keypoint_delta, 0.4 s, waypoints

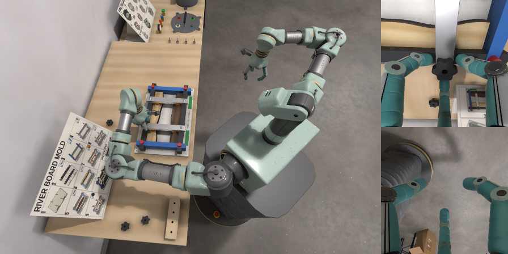R 329 832 712, 0 100 0, 91 1 40, 64, tips 0 -40 147, 35 20 147, -35 20 146. L -256 902 454, 0 100 0, 46 0 -89, 42, tips 0 28 147, 25 -15 147, -26 -15 147. Base. Camera 1002, -1 90 43, 100 1 0

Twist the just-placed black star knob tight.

R499500499506501503497499501t500499499i500500500m499500500 L500500499488500524512500477t500494500i492505500m508505500 B500500500
